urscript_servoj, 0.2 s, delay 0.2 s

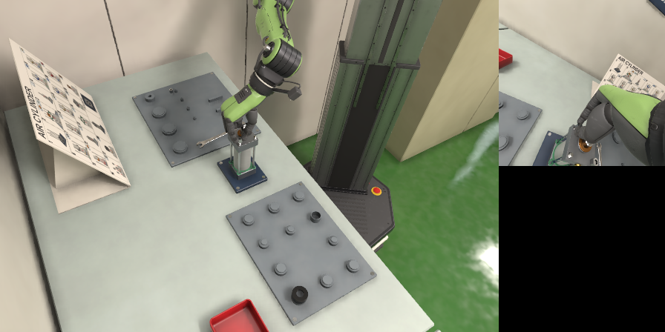R joints -9 35 109 -85 74, 407 -411 169, 3 2 -100, 45 -89 0, 0, tips 15 36 124, 16 56 126, 7 44 65, -10 42 57. Torso joints 945. Base. Camera 1085 -334 881, -64 -5 -77, -11 99 3
servoj([-0.1487, 0.6143, 1.9069, -1.4838, 1.2971])
rq_move(255)
set_thumb([0.015, 0.036, 0.124])
set_index([0.016, 0.056, 0.126])
set_middle([0.007, 0.044, 0.065])
set_ring([-0.010, 0.042, 0.057])
set_torso([0.945])
set_base([0.000, 0.000, 0.0000])

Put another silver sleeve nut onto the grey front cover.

servoj([-0.1561, 0.6116, 1.8953, -1.4543, 1.2832])
set_thumb([0.017, 0.043, 0.122])
set_index([0.017, 0.048, 0.124])
set_middle([0.007, 0.045, 0.065])
set_ring([-0.010, 0.043, 0.057])
set_base([0.000, 0.000, 0.0002])
